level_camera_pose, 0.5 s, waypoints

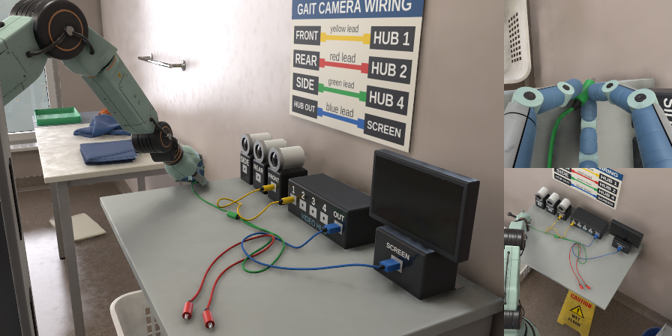R -146 407 1253, 34 62 71, 91 -39 -10, 9, tips 0 -15 147, 7 4 144, -12 8 146. Base. Camera 427, 0 29 96, 100 0 0
R463602563534562571591461490009t500500500i500500500m500500500 B500500500

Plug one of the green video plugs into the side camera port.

R463601563545560566587454483000t500505498i502501501m502496498
